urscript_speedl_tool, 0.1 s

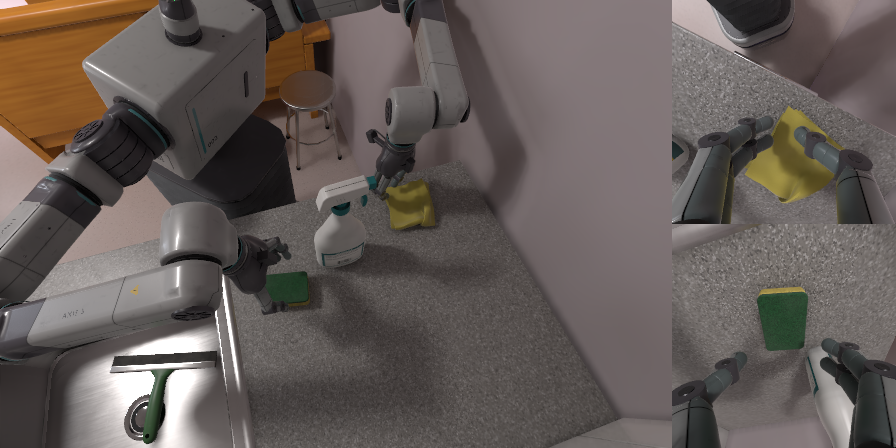R -108 599 199, 32 95 7, -10 -4 99, 81, tips 0 -50 145, 12 49 147, -12 48 147. L 120 650 445, -1 100 1, 76 0 65, 21, tips 0 20 146, 12 -19 147, -12 -19 147. Camera 1602, -1 88 47, 100 1 0

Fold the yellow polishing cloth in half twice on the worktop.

speedl(in_tool([0.000, 0.000, 0.000, 0.00, 0.00, 0.00]), a=5) # right
rq_move(90) # right
set_thumb([0.000, 0.000, 0.000]) # right
set_index([0.000, 0.000, 0.000]) # right
set_middle([0.000, 0.000, 0.000]) # right
speedl(in_tool([0.017, 0.009, 0.013, 0.00, 0.03, -0.69]), a=5) # left
rq_move(212) # left
set_thumb([0.000, 0.000, 0.000]) # left
set_index([0.000, 0.000, 0.000]) # left
set_middle([0.000, 0.000, 0.000]) # left
